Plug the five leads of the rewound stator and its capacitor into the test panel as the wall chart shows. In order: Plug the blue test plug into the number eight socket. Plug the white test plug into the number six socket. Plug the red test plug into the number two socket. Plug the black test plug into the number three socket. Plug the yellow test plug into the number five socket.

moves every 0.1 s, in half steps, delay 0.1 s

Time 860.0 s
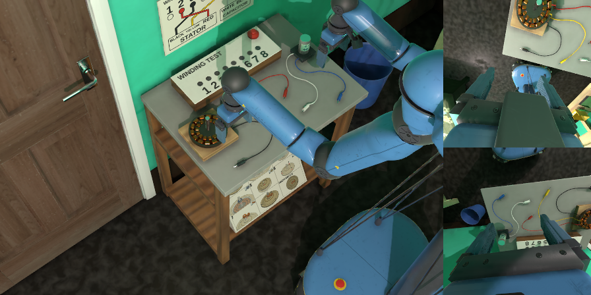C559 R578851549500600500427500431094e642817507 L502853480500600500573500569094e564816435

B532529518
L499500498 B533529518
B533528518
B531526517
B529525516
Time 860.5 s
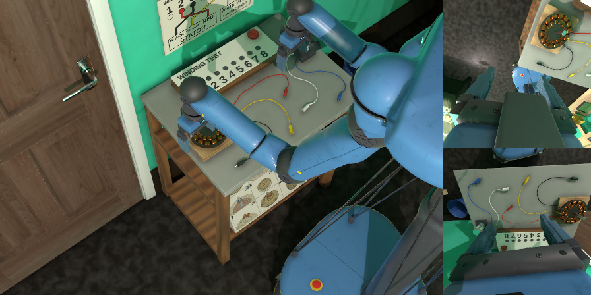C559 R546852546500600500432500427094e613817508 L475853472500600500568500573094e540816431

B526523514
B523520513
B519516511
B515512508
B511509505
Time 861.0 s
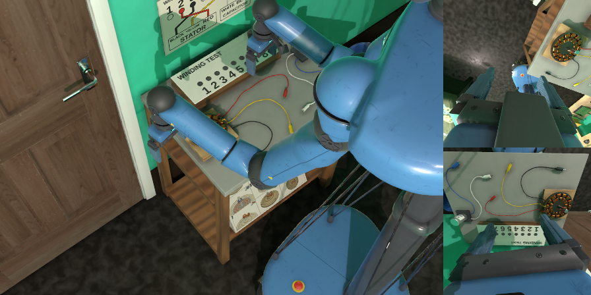C559 R527852543500600500435500424094e597817508 L459853466500600500565500576094e527816428

R506498501 B506505503
hold
hold
hold
R502508499e500508500 L502508499e500508500
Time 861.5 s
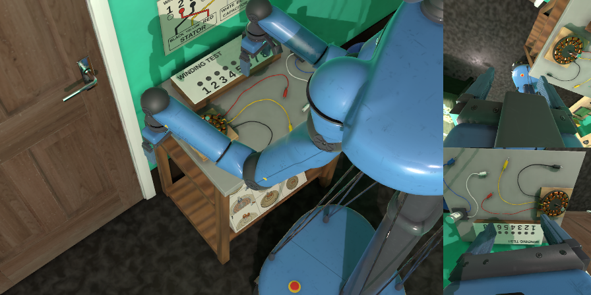C559 R524851543500600500436500423094e592817508 L457853465500600500564500577094e523816427

R497524500e500524500 L497526500e500524500
R497540500e500538500 L497540500e500538500
R498548501e502542499 L498548501e502542499
R500548500e502540499 L500548500e502542499
R502542499e500540500 L503542500e500540500
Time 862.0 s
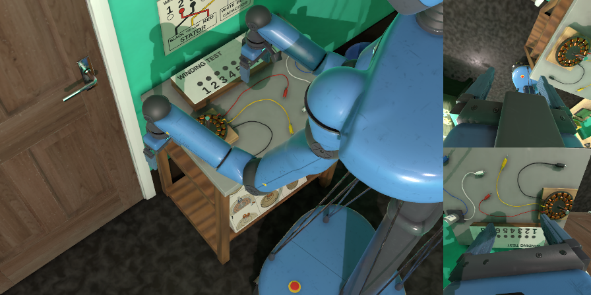C559 R524862543500600500436500423094e593826508 L456864465500600500564500577094e524825427

R502538499e500540500 L502538499e500540500
R500530500e498538501 L500530500e498540501
R500514500e497528502 L500516500e497528502
L500502500
R500500500
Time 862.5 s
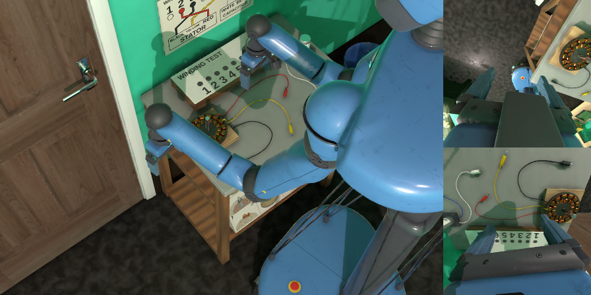C559 R524868543500600500436500423094e592834508 L457870465500600500564500577094e523833427

hold
hold
R522510504500488503500
R546520510500476503500
R562526513499464506500
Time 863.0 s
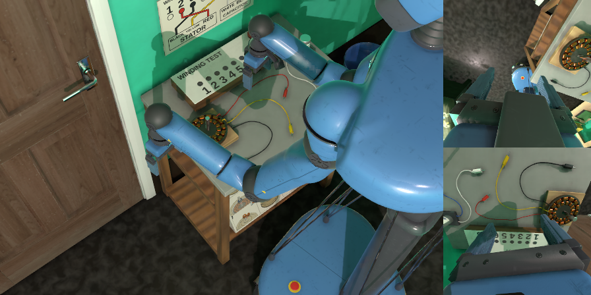C559 R527870543499600500441499420094e594835508 L456870465500600500564500577094e523833427

R575530516499454506500
R584532519499450506500
R587532520497450507494
R593532521497448507500
R594534522500448507480
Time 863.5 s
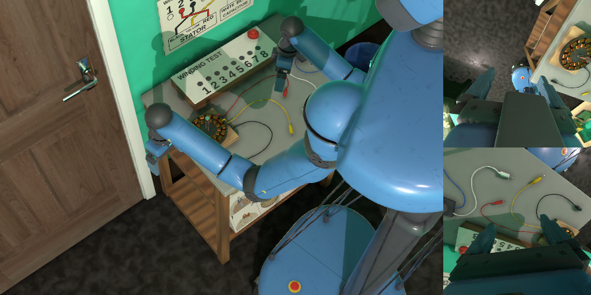C559 R552879549493600495486494401093e614840501 L457870465500600500564500577094e523833427

R594536522500448507500
R593536521499448506480 L500500500
R593534521499448506500
R591534519499448506484
R586534518499448506500
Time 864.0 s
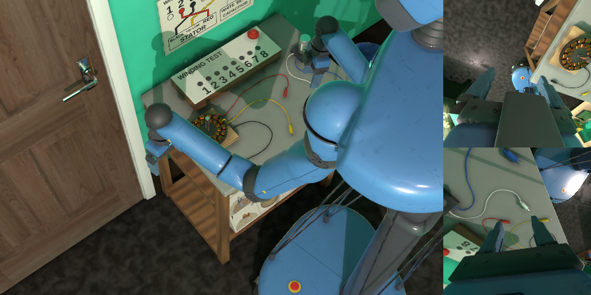C559 R577889555489599490535494407044e624841493 L457870465500600500564500577094e523833427

R580534517499448506490
R575536516499446506500
R568536514499446506500
R558532510499450506500
R549528507499452506500
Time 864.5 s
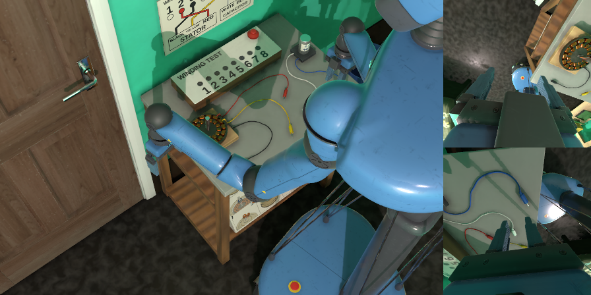C559 R597898559489598483576497435034e625841492 L457870465500600500564500577094e523833427

R536524506501458504500
R527522503501466504503
R518522502500474503500
R512520499500484500500
R506512498500492500500
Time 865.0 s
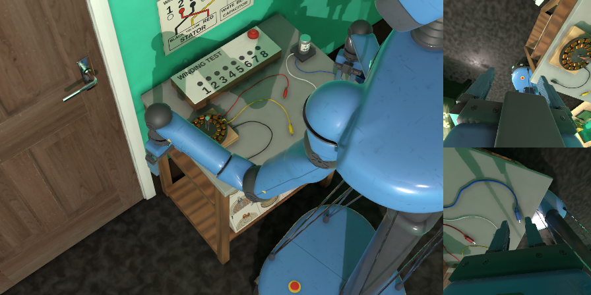C559 R604905560491597479591499459034e624841494 L457870465500600500564500577094e523833427

R502504499500498500503
R500500500500500500496
hold
hold
R500500500500500500506
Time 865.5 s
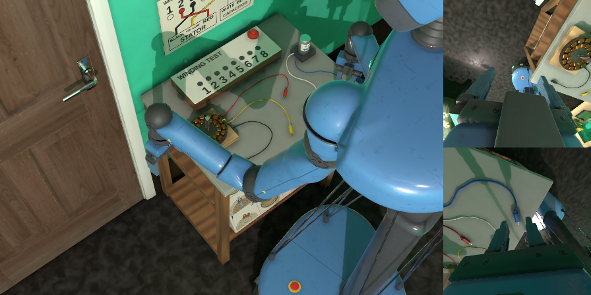C559 R604905559491597479592500460033e624841494 L457870465500600500564500577094e523833427

R500500500500500500514
hold
hold
R497518500500502500495
R495538496
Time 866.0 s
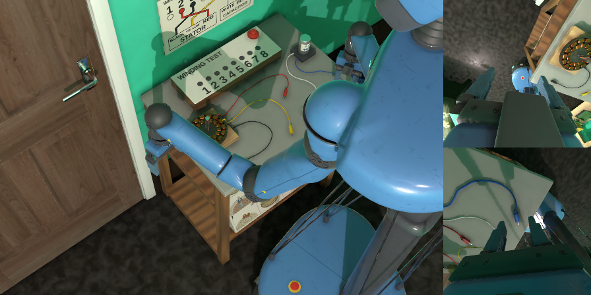C559 R604906560491597479592500460047e624841494 L457870465500600500564500577094e523833427

R494542495
R495534493
R498526494
R499520496
R500512497
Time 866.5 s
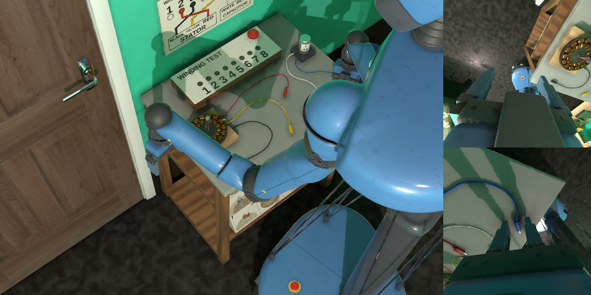C559 R603916558491597479591499460033e624841494 L457870465500600500564500577094e523833427

hold
hold
R500498500501500502467
hold
R500500500
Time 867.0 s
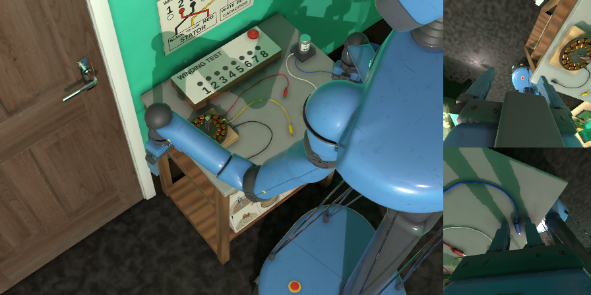C559 R603916558491597479592500460033e624841494 L457870465500600500564500577094e523833427

hold
hold
hold
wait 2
R494478502507498500500
R487456506516494499500
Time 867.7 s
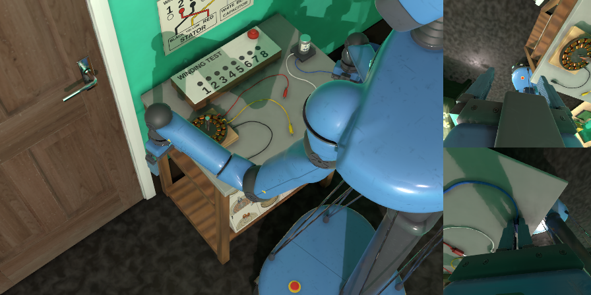C559 R602916558491598480592501460011e624841493 L457870465500600500564500577094e523833427

R468440513530488498500
R447432522540484499500
R424430534548482498500
R406434544550480499500
R393442553552478501500
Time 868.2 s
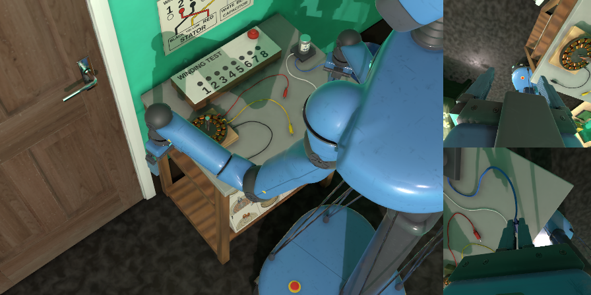C559 R588899564493599514596510475011e628841485 L457870465500600500564500577094e523833427

R389450561552480501500
R388456566552480501500
R387462569552478501500
R390470569552478501500
R397476569554480501500
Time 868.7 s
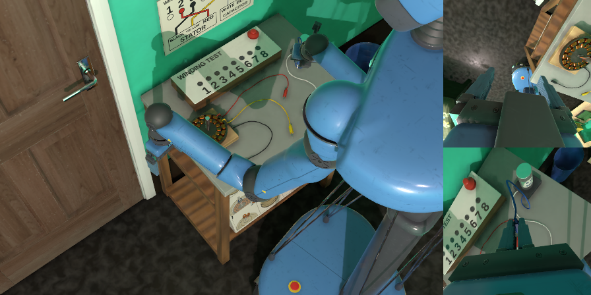C559 R558886581486581557599516501011e622841494 L457870466500600500564500577094e523833427

R410484567554480501500
R425492564553480499500
R443504552550480499500
R455512541546482500500
R468518532539484500500
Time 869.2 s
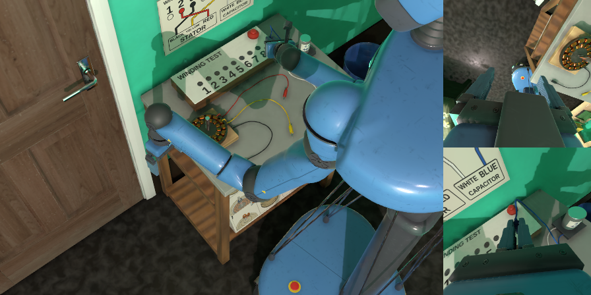C559 R538884596475550583597510523011e615841499 L456870465500600500564500577094e523833427

R479520522533486499500
R488524514526490499500
R491526509517492500500
R496524508510494500500
R499522506504498499500
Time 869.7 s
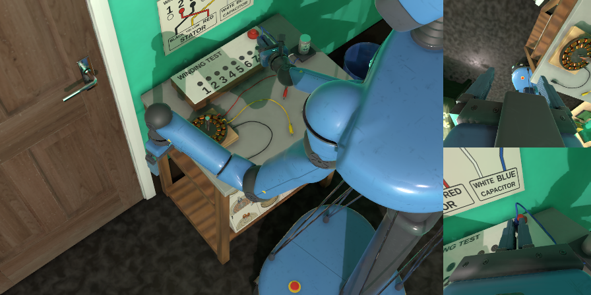C559 R532890602465525590593502536011e608839505 L457870465500600500564500577094e523833427

R500516503502500499500
hold
R502502499
hold
hold
hold
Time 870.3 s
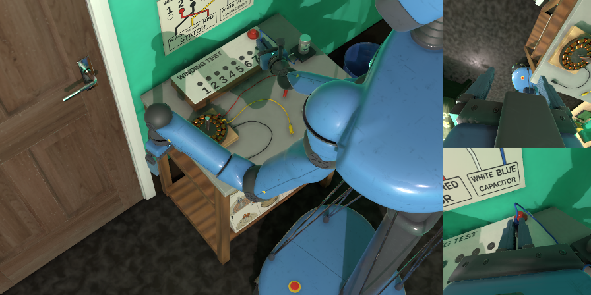C559 R531893602464523590593500537011e606838507 L457870465500600500564500577094e523833427

hold
R496506505
R492514510
R492514513
R494514512
R494514509
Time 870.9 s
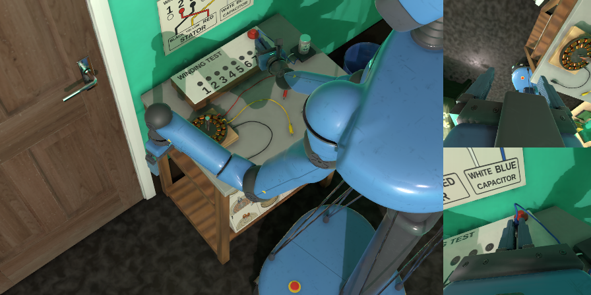C559 R530896605464523590593500537011e601836511 L457870465500600500564500577094e523833427

R497512507
R500510503
R501512502
R500512500
hold
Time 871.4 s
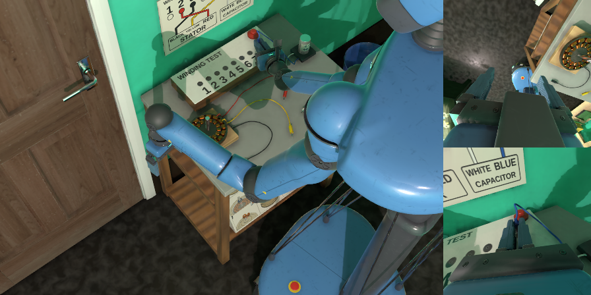C559 R529898605464522591593500537011e598835513 L457870465500600500564500577094e523833427

R500512500
hold
R500504500500498500500
hold
hold
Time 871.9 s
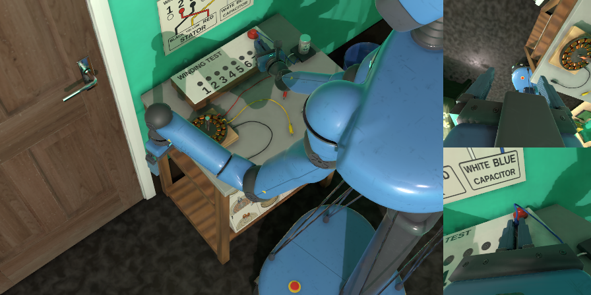C559 R530899605463522590593500538011e598835513 L457870465500600500564500577094e523834427

R498500501
R498502501
R498508501
R498516501
R498520501
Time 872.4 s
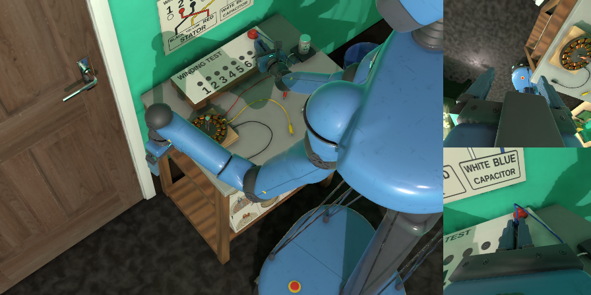C559 R530900605464521591593500537011e597834515 L457870465500600500564500577094e523833427

R498522501
R498520501
R498516501
R500508503
R500500503
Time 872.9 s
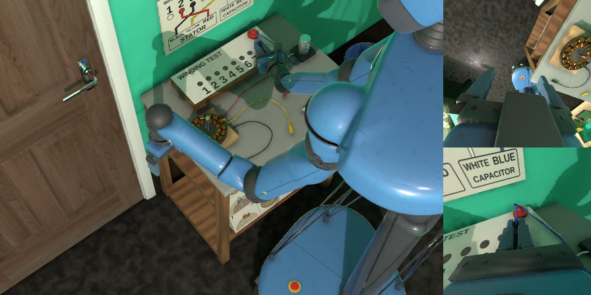C559 R530901605464521591593500537011e594832517 L457870465500600500564500577094e523833427

hold
R498498501
hold
hold
R498498501500500500515
R498498501500500500514
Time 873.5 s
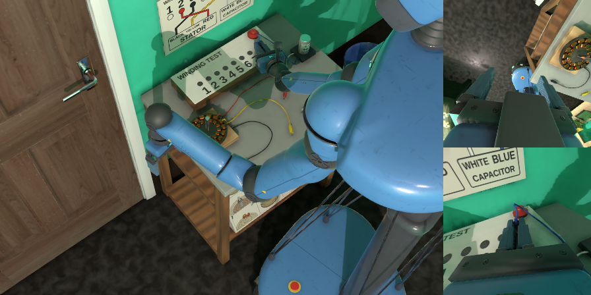C559 R530901605464523590593500537011e597834514 L457870465500600500564500577094e523834427

hold
hold
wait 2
R502500499
hold
hold
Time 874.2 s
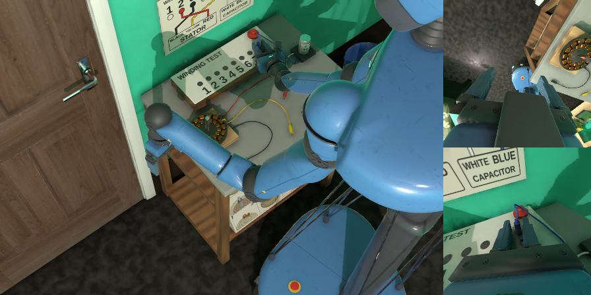C559 R529901605463523590593500537025e597834515 L457870465500600500564500577094e523833427

hold
R507494485498502501500
R514488471496504501500
R516486467487506502500
R513482469481508504500
R513482474476512504500
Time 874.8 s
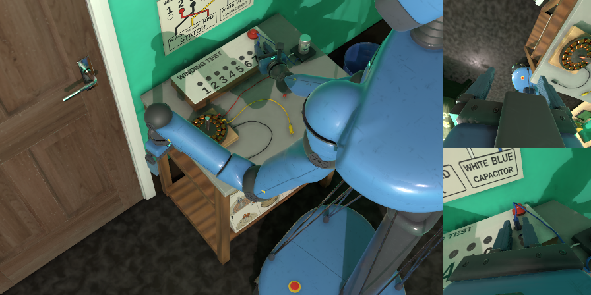C559 R532898600467529590594504534025e606838505 L457870465500600500564500577094e523833427

R513486476472514505500
R514486475466514507500
R519484472461516507500
R526484467459520507500
R531482461454520508505
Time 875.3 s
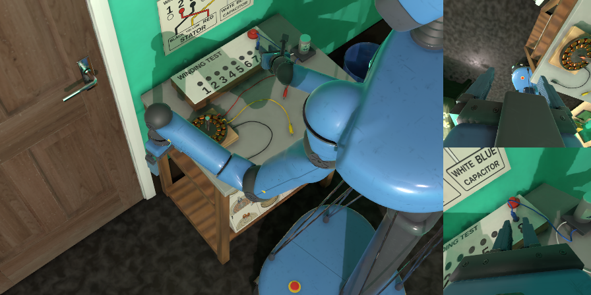C559 R536894593475551583597516520025e613840500 L456870466500600500564500577094e523833427

R535484456451520507500
R538486454451522507504
R543490453451522507500
R549494451451522507500
R552498449451524507500
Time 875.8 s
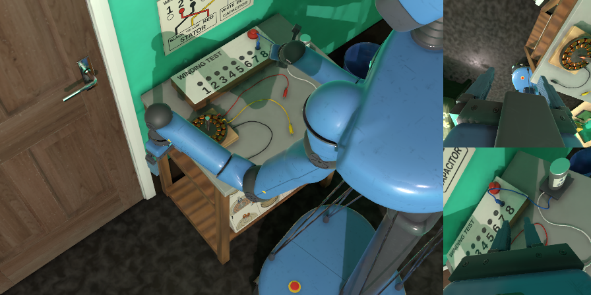C559 R547889580484583554596526489030e618841497 L457870465500600500564500577094e523833427

R555502447451524507500
R557508446451522507503
R556512444451522507504
R556518444451524507500
R555524447453524506500
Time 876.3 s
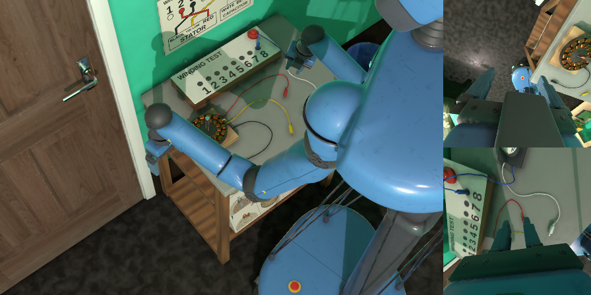C559 R561890565484598515589521459029e622841495 L457870465500600500564500577094e523833427

R551530450453522506500
R544534455453520506500
R535538459460518506500
R526542464466516504500
R516540474478510503500
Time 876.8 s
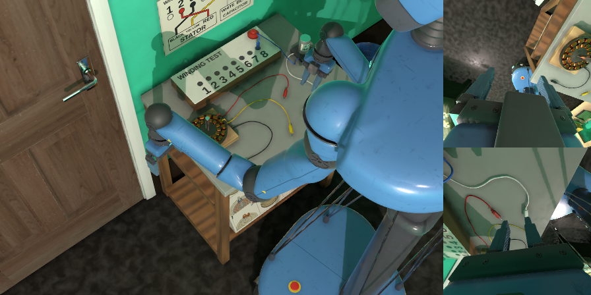C559 R573899552477595478578505438033e623841494 L457870465500600500564500577094e523833427

R506534484488506501500
R500522490
hold
hold
hold
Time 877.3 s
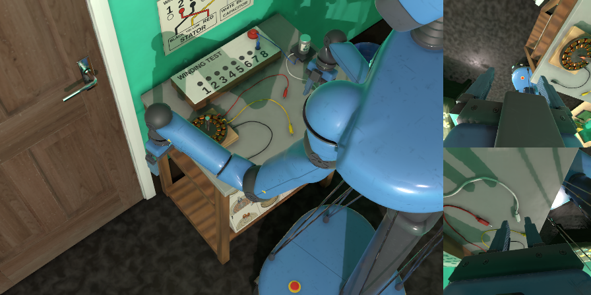C559 R574905549476593472575500434033e623841494 L457870465500600500564500577094e523833427

hold
R495520493500498500500
R491538487
R489540488
R490532490
R493526493
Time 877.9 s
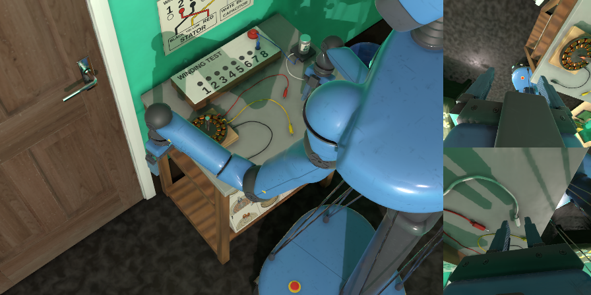C559 R573912547476593471576499435033e623841495 L457870465500600500564500577094e523833427

R495520493
R498510497
hold
hold
R500500500500500500467
